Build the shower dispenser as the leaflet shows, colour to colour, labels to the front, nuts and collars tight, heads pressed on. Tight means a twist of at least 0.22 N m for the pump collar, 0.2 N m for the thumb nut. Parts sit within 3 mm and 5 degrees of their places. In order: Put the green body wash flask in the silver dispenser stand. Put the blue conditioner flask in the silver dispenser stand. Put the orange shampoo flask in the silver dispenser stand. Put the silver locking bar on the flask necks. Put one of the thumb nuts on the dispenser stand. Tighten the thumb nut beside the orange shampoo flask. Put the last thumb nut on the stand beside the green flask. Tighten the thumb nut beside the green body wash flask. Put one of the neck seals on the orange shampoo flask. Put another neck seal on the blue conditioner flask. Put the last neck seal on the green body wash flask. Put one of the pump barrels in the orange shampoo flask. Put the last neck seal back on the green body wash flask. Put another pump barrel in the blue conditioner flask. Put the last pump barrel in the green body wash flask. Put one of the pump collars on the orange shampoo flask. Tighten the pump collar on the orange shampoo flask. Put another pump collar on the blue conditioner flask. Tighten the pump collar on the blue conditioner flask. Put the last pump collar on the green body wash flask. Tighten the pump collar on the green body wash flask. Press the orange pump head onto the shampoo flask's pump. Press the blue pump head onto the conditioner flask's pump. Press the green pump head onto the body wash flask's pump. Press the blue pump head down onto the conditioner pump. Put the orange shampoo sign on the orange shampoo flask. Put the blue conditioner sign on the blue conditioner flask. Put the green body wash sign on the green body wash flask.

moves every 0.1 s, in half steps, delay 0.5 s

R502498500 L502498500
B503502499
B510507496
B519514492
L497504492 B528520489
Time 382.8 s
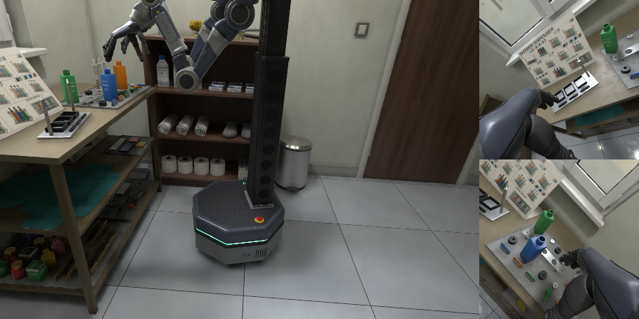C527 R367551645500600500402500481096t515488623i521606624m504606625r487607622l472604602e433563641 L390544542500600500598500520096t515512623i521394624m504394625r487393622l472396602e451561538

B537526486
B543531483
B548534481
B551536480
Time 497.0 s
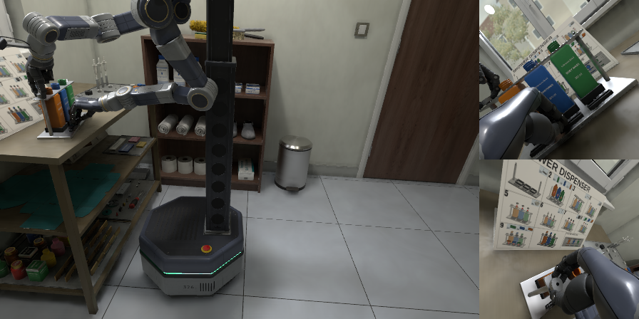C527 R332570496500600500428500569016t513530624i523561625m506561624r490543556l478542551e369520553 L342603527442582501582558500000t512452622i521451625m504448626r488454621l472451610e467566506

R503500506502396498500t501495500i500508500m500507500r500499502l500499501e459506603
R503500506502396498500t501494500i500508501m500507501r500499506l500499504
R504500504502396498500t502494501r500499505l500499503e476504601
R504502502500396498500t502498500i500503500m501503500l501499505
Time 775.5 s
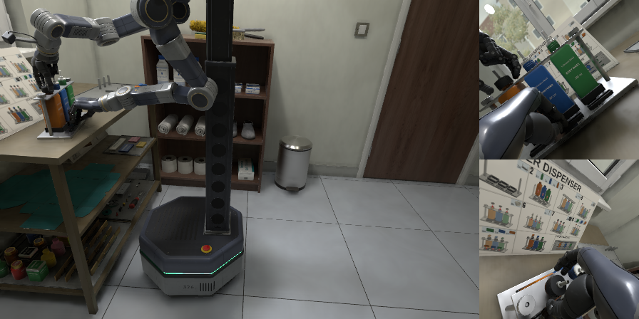C527 R329567510500600500427500569052t513513624i524580625m506580625r490541560l478540555e363524567 L341603527442582501582558500000t512452621i521453625m504447627r488453621l472451610e467566506

R503426528500496500500e468404538
R505434546500486500500r500500501e472426557
R506448562500476498500e476454579
R510470573500468498500e478456601
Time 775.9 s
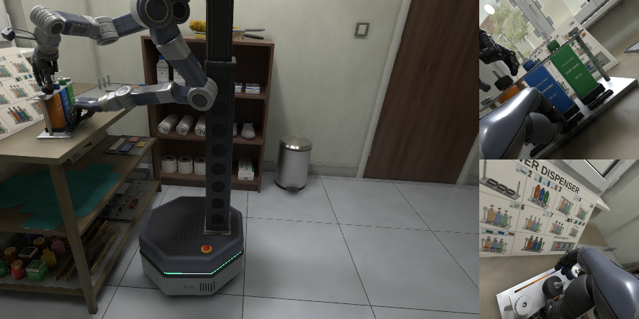C527 R329562511500600500427500569052t514513624i524580625m506581625r490540565l478539558e362521568 L341603527442582501582558500000t512452621i521453625m504447627r488453621l472451610e467566506

R511486581500464500500e488458612
R511500585502464500500e500476615
R511508585502464498500e508496618
R511514581500462498500e521506619
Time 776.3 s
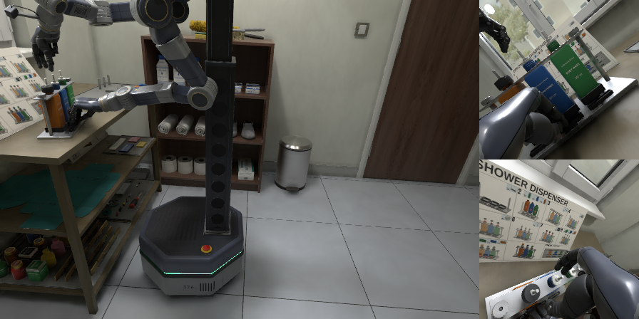C527 R330548520499600500421500561052t514513624i524580625m506581625r490540566l478539559e356506581 L341603527442582501582558500000t512452621i521453625m504447627r488453621l472451610e467565506

R508520580500462500500e530510617
R508526580500464500500e544512616
R508528578500464500500e557516617
R506528578500464500500e568516611
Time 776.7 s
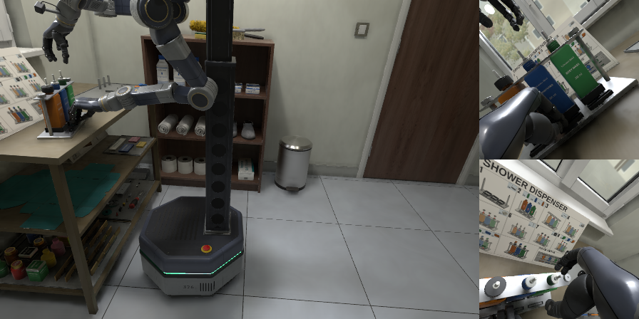C527 R332547539500600500407500537052t514513624i524580625m506581625r490540566l478539559e355500606 L341603527442582501582558500000t512452621i521453625m504447627r488453621l472451610e467565507

R508528578500464500500e579514604
R510530577500462500500
R510530577500462500500
R508530578500464500500e604510573
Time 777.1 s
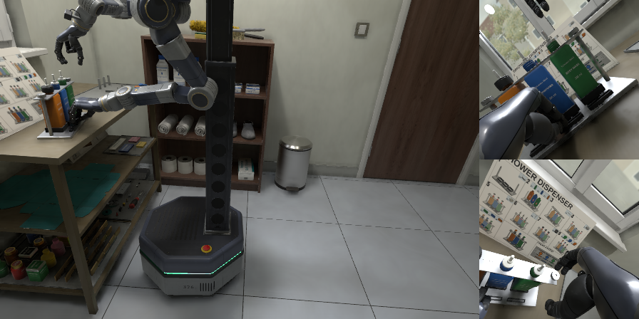C527 R333553556500600500400500509052t514513624i524580625m506581625r490540566l478539559e365503633 L341603527442582500582558500000t511452621i521453625m504447627r488453621l472451610e467565506

R506530578500464500500e603500560
R506530576500462500500e598490548
R506528576500462500500e586484535
R506526578500462500500e577486526
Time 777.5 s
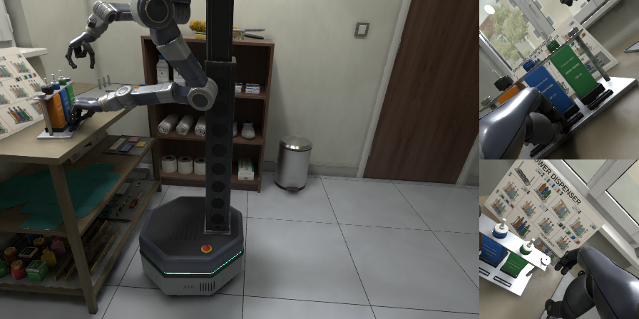C527 R335560574500600500402500480052t514513624i524580625m506581625r490540566l478539559e385507655 L341603527442582500582558500000t511452621i521453625m504447627r488453621l472451610e467566507

R506526578500462500500
R506528578502462500500
R508530578502462500500
R510530575500462500500
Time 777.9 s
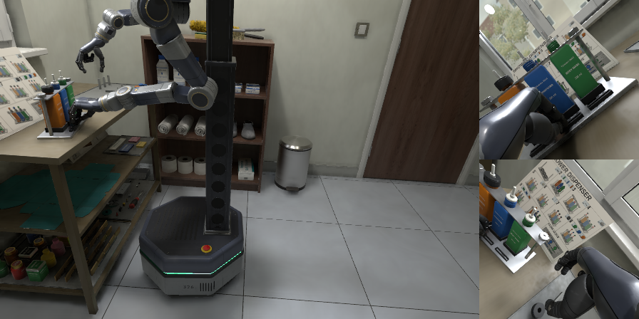C527 R336567591500600500412500453052t514513624i524580625m506581625r490540566l478539559e406505666 L341603527442582500582558500000t511452621i521453625m504447627r488453621l472451610e467565506

R510530573500462500500
R510530573500462502500e514536495
R508530574500460502500
R508530574502460500500
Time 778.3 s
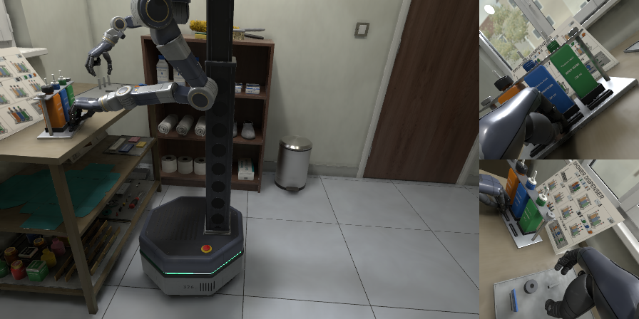C527 R338573609501600500428501431052t514513624i524580625m506581625r490540566l478539559e419508669 L341603527442582500582558500000t511452621i521453625m504447627r488453621l472451610e467566507

R508528574502462500500
R508526572500462500500e473510495
R509524563500462500500e467500495
R506520556502462500500
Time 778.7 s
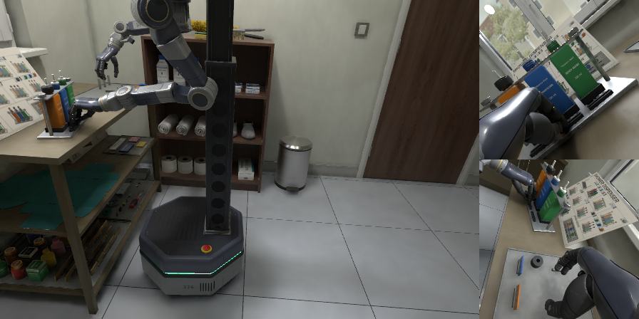C527 R339580626500600499451499413052t514513624i524580625m506581625r490540566l478539559e423517668 L341603527442582500582558500000t511452621i521453625m504447627r488453621l472451610e467565507

R505516548502464500500
R504512534502470500500
R502508522502476500500
R503504510
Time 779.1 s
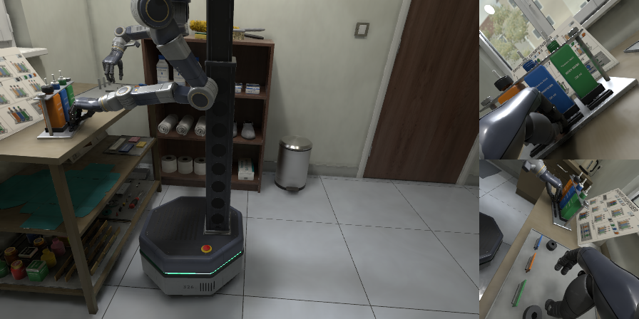C527 R341586641500600499478499403052t514513624i524580625m506581625r490540566l478539559e418520666 L341603527442582500582558500000t511452621i521453625m504447627r488453621l472451610e467566507

R502500502
hold
hold
hold
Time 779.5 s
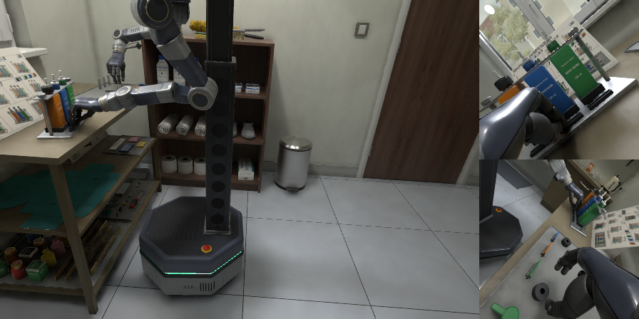C527 R341589650500600499501499400052t514513624i524580625m506581625r490540566l478539559e410521664 L341603527442582500582558500000t511452621i521453625m504447627r488453621l472451610e467566507

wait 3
R502506496
R502514496
R502520498
R502520498
R502518496
R500516498
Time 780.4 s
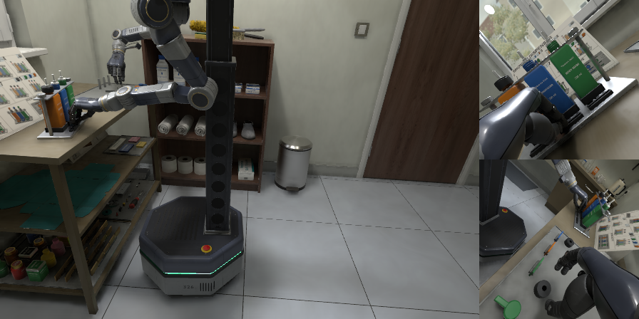C527 R342590650500600500502500400052t514513624i524580625m506581625r490540566l478539559e409521664 L341603527442582500582558500000t511452621i521453625m504447627r488453621l472451610e467566507

R500518500e492502497
R502518498
R502516498
R502516498
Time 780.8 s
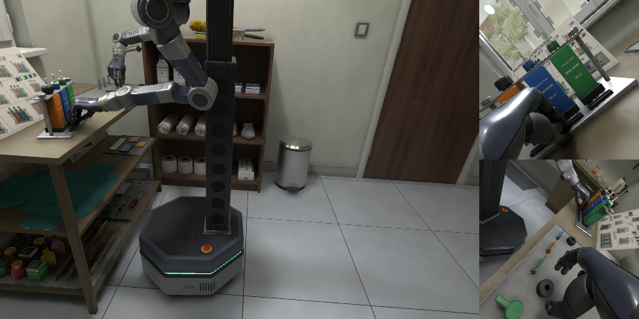C527 R342594650500600500502500400052t514513624i524580625m506581625r490540566l478539559e409524663 L341603527442582500582558500000t511452621i521453625m504447627r488453621l472451610e467566507

R502516498
R502518498
R502520498
R502518498
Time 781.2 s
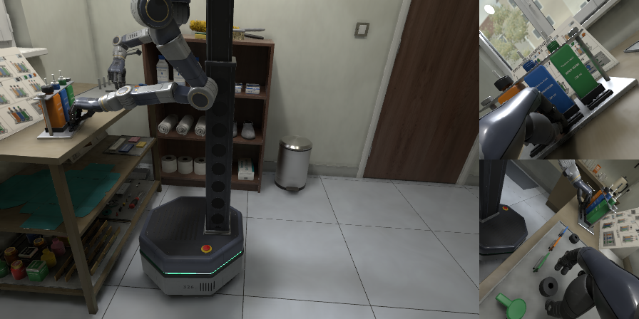C527 R341598650500600500502500400052t514513624i524580625m506581625r490540566l478539559e408525662 L341603527442582500582558500000t511452621i521453625m504447627r488453621l472451610e467566507

hold
hold
R500498498
hold
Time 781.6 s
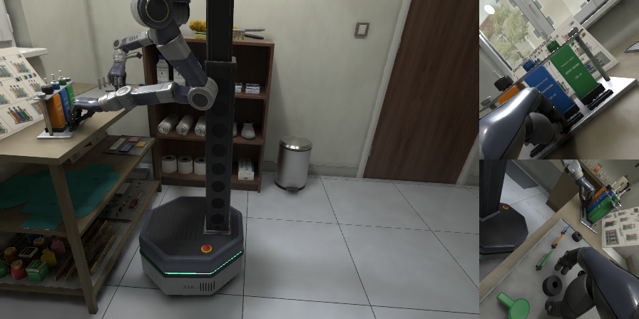C527 R342603650500600500502500400052t514513624i524580625m506581625r490540566l478539559e407527661 L341603527442582500582558500000t511452621i521453625m504447627r488453621l472451610e467566507

Rt501505500i499496500m500496500
Rt501512500i499488500m500488500
hold
Rt500503500i500499500m500499500
Rt501513497i500495499m500495498r500500498l501500499
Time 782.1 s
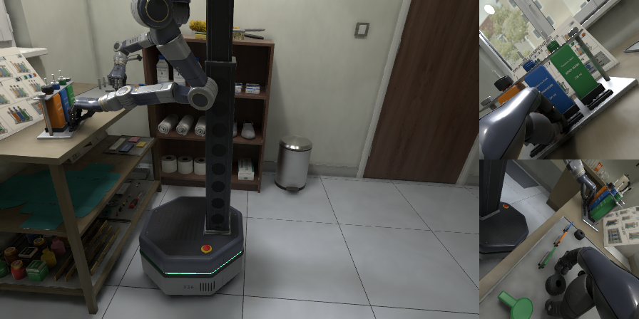C527 R341605650500600500502500400052t514513624i524580625m506581625r490540566l478539559e406528661 L341603527442582500582558500000t511452621i521453625m504447627r488453621l472451610e467566507

Rt502525493i499489497m500489496r500500497l501500497
Rt503532489i498483496m499484495
Rt503528490r500500497
Rt503529489i498483495m499486495r500500497l501501498
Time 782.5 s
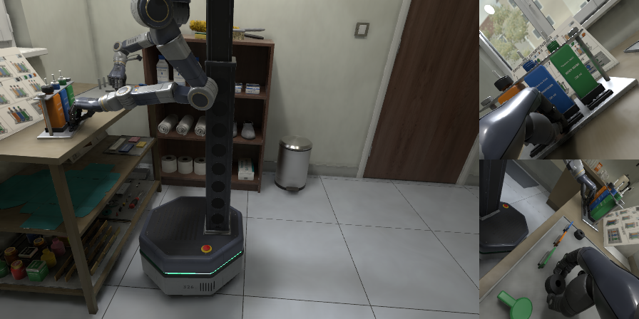C527 R341605650500600500502500400033t515523624i523571625m506571625r490540566l478539559e406528661 L341603527442582500582558500000t511452621i521453625m504447627r488453621l472451610e467566507

Rt502527490l501501498
Rt502525492i499485496m500488496r500500497l500501498
R502496498t501521494i499487497m501490497l500500498
R501480494500498500500t501519494i499488497m501492497r500501497l500500498
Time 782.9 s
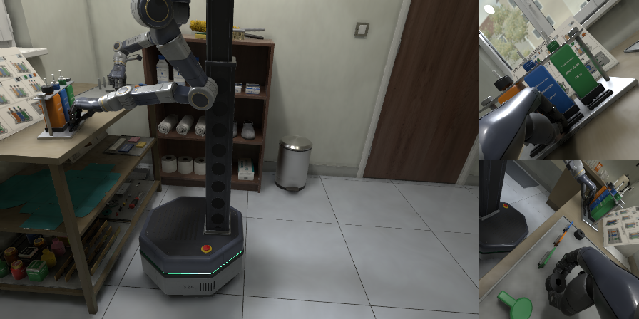C527 R341605650500600500502500400027t516527623i523570625m505569624r490540563l479539557e406528661 L341603527442582500582558500000t511452621i521453625m504447627r488453621l472451610e467566507

R501462486t501517495i498490498m501493498l500501498
R498452464500494500500t501515496i498492498m500494498r500501498l500501498e505476510
R496450440500488500500t501513496r500501498e497474508
R492450420500482500500l500501499e488478503
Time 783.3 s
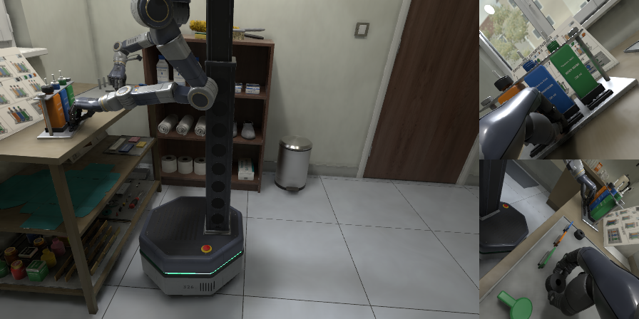C527 R341604650500600500502500400027t516527624i524570625m505569625r490540560l479540554e406528661 L341603527442582500582558500000t511452621i521453625m504447627r488453621l472451610e467566507

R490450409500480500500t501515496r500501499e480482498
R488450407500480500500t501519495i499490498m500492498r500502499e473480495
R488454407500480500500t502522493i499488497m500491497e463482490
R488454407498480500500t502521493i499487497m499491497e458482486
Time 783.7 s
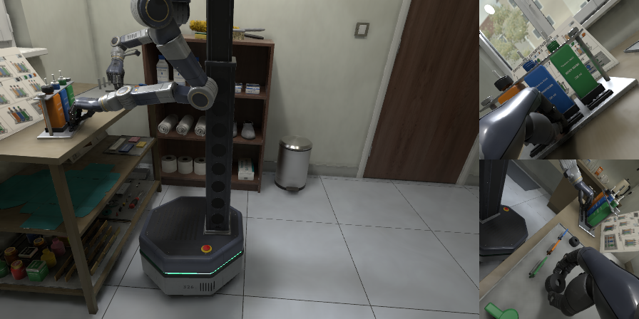C527 R341595642500600500507500400028t515526624i523570625m506569625r490541557l478541552e407523663 L341603527442582500582558500000t511452621i521453625m504447627r488453621l472451610e467565507

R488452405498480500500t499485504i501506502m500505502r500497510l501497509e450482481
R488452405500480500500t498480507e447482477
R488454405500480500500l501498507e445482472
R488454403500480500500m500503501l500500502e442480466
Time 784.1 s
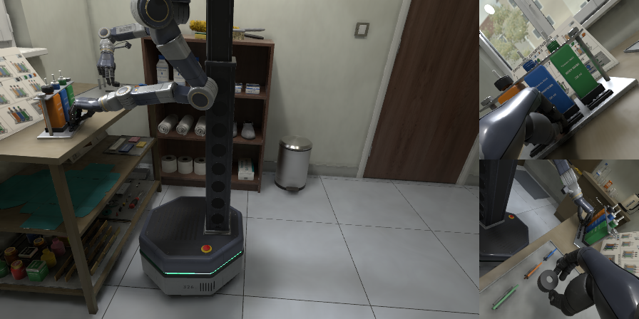C527 R338585622500600501523501403006t516541620i523561623m506562623r490543556l478542551e401519662 L341603527442582500582558500000t511452621i521453625m504447627r488453621l472451610e467565507

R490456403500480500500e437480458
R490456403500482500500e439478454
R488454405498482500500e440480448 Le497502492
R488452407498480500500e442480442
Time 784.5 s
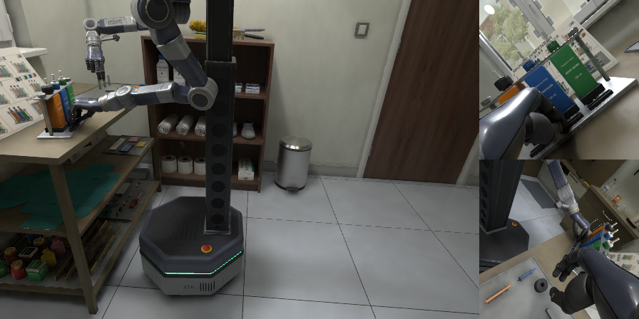C527 R335574601500600500537500407024t515528624i523567625m506567625r490540565l479539559e389515657 L341603527442582500582558500000t511452621i521453625m504447627r488453621l472451610e467565507

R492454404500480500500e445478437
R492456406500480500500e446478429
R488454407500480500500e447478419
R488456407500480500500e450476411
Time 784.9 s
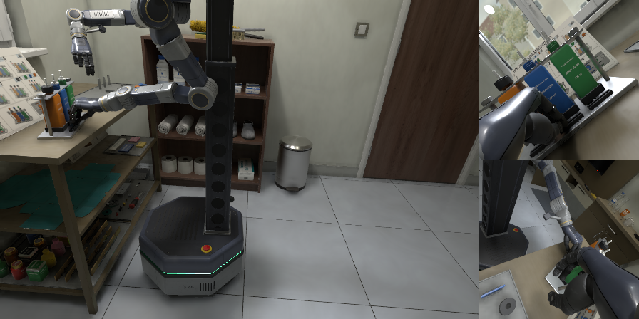C527 R332565580500600500551500414027t515526625i524567625m506568625r490540566l479539560e376510647 L341603527442582500582558500000t511452621i521453625m504447627r488453621l472451610e467566506

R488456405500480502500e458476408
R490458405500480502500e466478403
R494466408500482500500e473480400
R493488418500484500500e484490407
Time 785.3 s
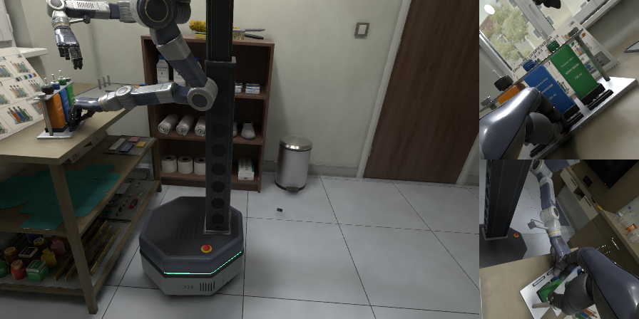C527 R330555560501600500564500423027t515526625i524567625m506568625r490540566l479539560e363505631 L341603527442582500582558500000t511452621i521453625m504447627r488453621l472451610e467566506

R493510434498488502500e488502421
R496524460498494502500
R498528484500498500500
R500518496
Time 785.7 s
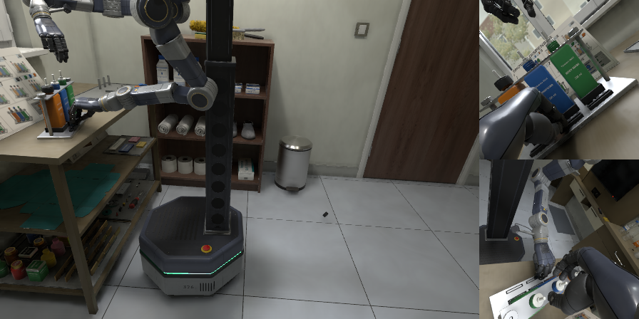C527 R327546539501600500574500433027t515526625i524567625m506568625r490540566l479539560e356500609 L341603527442582500582558500000t511452621i521453625m504447627r488453621l472451610e467565506

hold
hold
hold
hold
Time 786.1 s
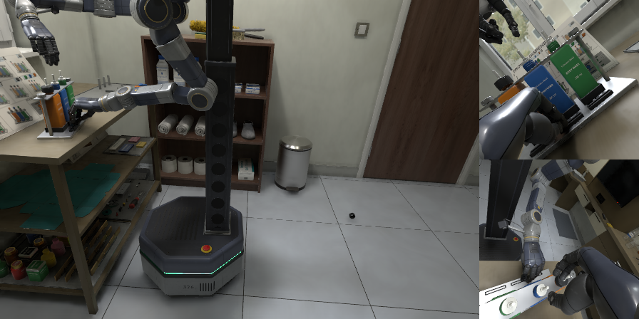C527 R326550529500600500578500438027t515526625i524567625m506568625r490540566l479539560e354501597 L341603527442582501582558500000t511452621i521453625m504447627r488453621l472451610e467566506

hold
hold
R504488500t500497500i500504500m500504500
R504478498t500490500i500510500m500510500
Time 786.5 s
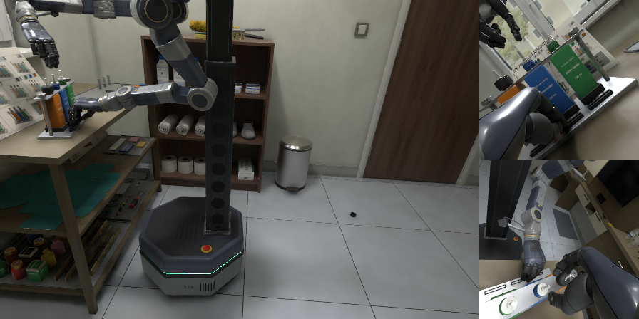C527 R326551529500600500578500438027t515526625i524567625m506568625r490540566l479539560e354502597 L341603527442582501582558500000t511452621i521453625m504447627r488453621l472451610e467566506

R502476500i500510500
R502480500
R502488500
hold
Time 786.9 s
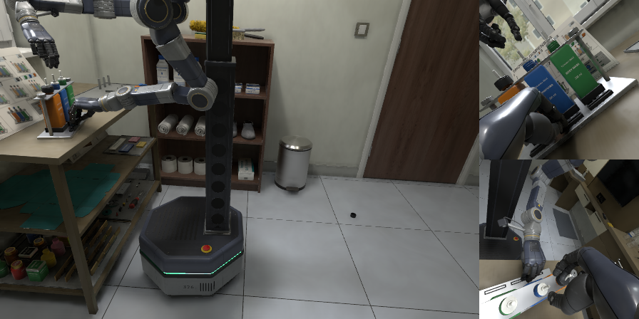C527 R326550529500600500578500438027t515526625i524567625m506568625r490540566l479539560e354502597 L341603527442582501582558500000t511452621i521453625m504447627r488453621l472451610e467566506

R502498500
hold
hold
R502500504500502500500
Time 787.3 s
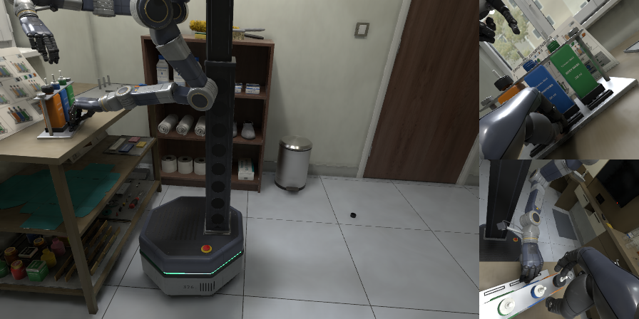C527 R326546529500600500578500438046t515516625i524578625m506578625r490540566l479539560e354500597 L341603527442582501582558500000t511452621i521453625m504447627r488453621l472451610e467566506

R504500516504508500500
R503502530508516497500
R503502544510524497500e503514548
R504498556510532495500e508524559
R507494566512538497500e514528571
R508490574512546497500e523524584
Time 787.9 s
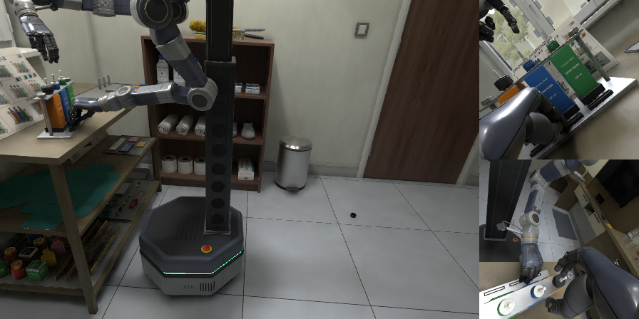C527 R326546529500600500577500437047t515516625i524578625m506578625r490540566l479539560e354500599 L341603527442582501582558500000t511452621i521453625m504447627r488453621l472451610e467566506

R508484580510552499500e532530589
R509478584508558501500e540532590
R511472583506562503500e550530591
R513466583505564506500e557530586
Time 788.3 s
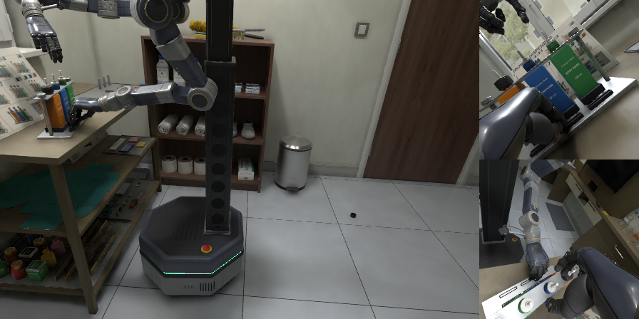C527 R327546540504600507563503422047t515516625i524578625m506578625r490540566l479539560e356504612 L341603527442582501582558500000t511452621i521453625m504447627r488453621l472451610e467566506

R514462579501566508500e560532576
R514462573497564508500e561528566
R515464565495560509500e563522560
R516466557493554511500e557522546
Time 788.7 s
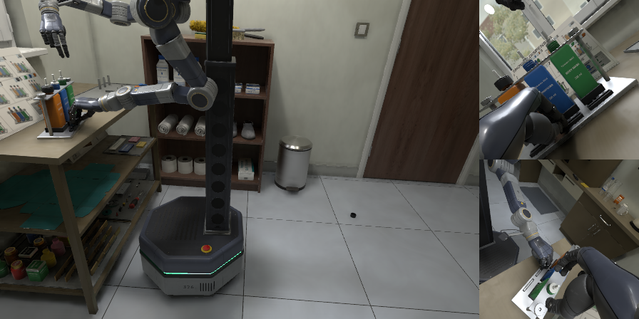C527 R328542558508599512526509404047t515516625i524578625m506578625r490540566l479539560e365510633 L341603527442582500582558500000t511452621i521453625m504447627r488453621l472451610e467566506

R515470547493544511500e548520533
R512476535495534507500
R508482523496524504500
R505490510498512502500
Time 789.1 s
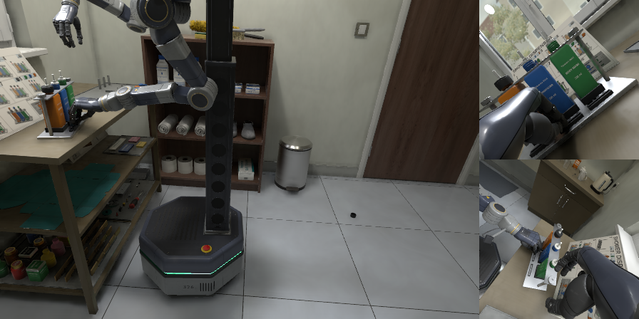C527 R331534576507600507476508403047t515516625i524578625m506578625r490540566l479539560e379516648 L341603527442582500582558500000t511452621i521453625m504447627r488453621l472451610e467566506

hold
hold
R502500498
hold
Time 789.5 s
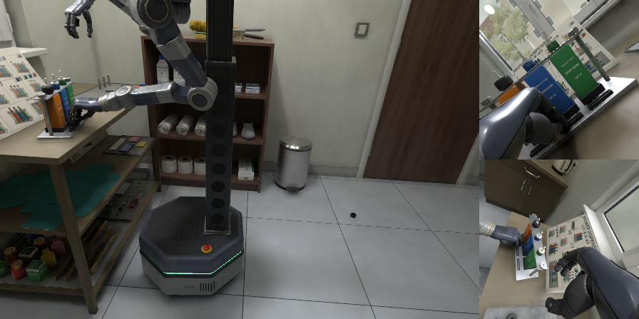C527 R333528585501600501447501415047t515516625i524578625m506578625r490540566l479539560e388520655 L341603527442582500582558500000t511452621i521453625m504447627r488453621l472451610e467566506

R502500500t500497500i500503500m500503500
R502502504500502502500
R503516510500504502500
R503544514500508500500
R504570516500510500500
R504586516500512500500
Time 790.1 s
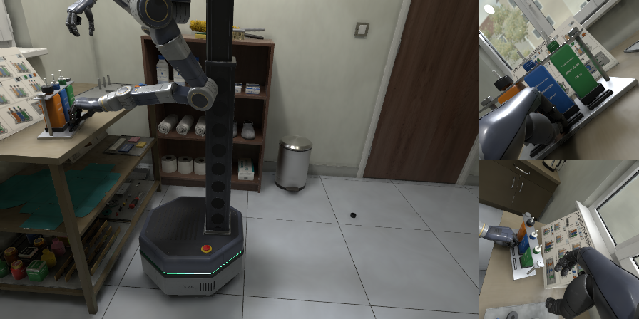C527 R333527586500600500445500417047t515516625i524578625m506578625r490540566l479539560e389520655 L341603527442582500582558500000t511452621i521453625m504447627r488453621l472451610e467566506

R504592518500514500500e552560497
R504592518500514500500e556558494
R504594518500514500500e555558488
R502596518500514500500e555558484
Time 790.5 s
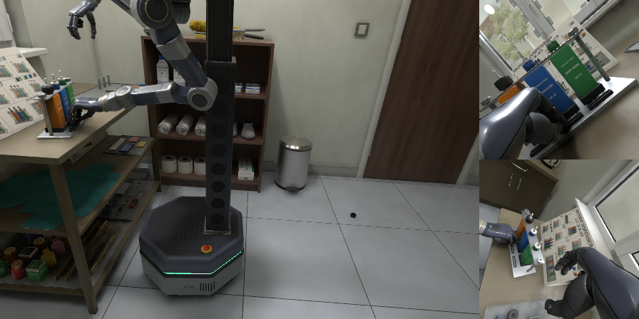C527 R334534589500600500441500419052t515513625i524581625m506580625r490540566l479539560e394527656 L341603527442582500582558500000t511452621i521453625m504447627r488453621l472451610e467566506

R502596520502514502500e554556478
R502596520502512502500e554552474
R502590518500512500500e549544473
R504578516500514500500e543538473
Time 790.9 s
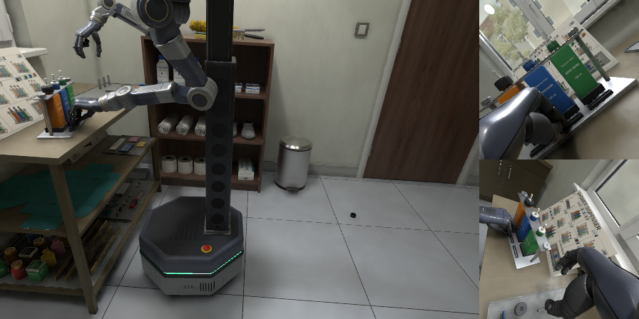C527 R334555593500600499433500426052t515513625i524581625m506581625r490540566l479539560e406541654 L341603527442582500582558500000t511452621i521453625m504447627r488453621l472451610e467566506

R505562512500514500500e536530476
R503544508500510502500
R502526504502506502500
R504512500502504500500
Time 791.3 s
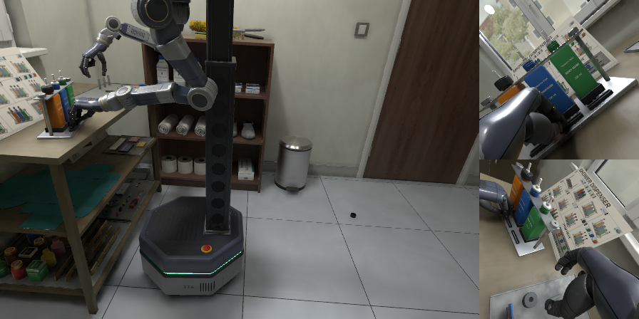C527 R334577598500600500426500433052t515513625i524581625m506581625r490540566l479539560e418552649 L341603527442582500582558500000t511452621i521453625m504447627r488453621l472451610e467566506

hold
hold
R504516498
R508536497
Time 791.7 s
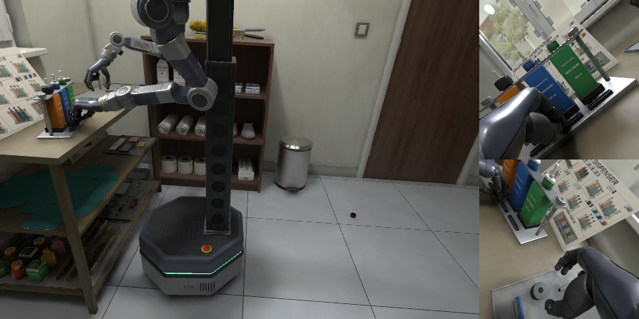C527 R335589600500600499420499440052t515513625i524581625m506581625r490540566l479539560e424557644 L341603527442582500582558500000t511452621i521453625m504447627r488453621l472451610e467566506

R508546497
R506544495
R504536498
R502526498
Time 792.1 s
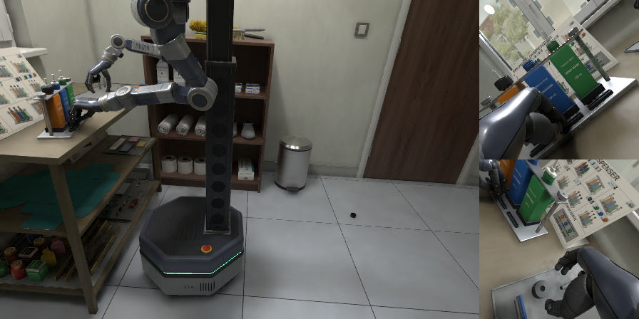C527 R335591600500600500419500441052t515513625i524581625m506581625r490540566l479539560e425558644 L341603527442582500582558500000t511452621i521453625m504447627r488453621l472451610e467566506

R502520498
R502514498
R502508498
hold
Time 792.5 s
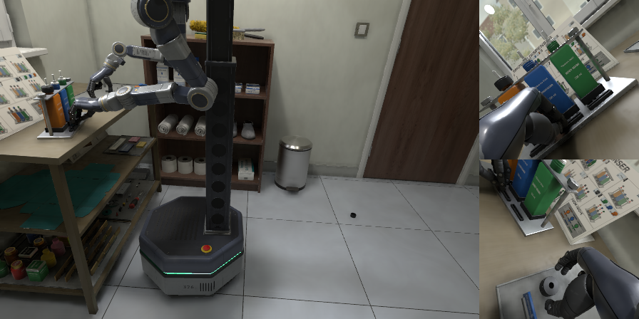C527 R336601600500600500419500441052t515513625i524581625m506581625r490540566l479539560e428561640 L341603527442582500582558500000t511452621i521453625m504447627r488453621l472451610e467566506

hold
Rt500505500i500496500m500496500
Rt500513500i500488500m500488500
Ri500488500
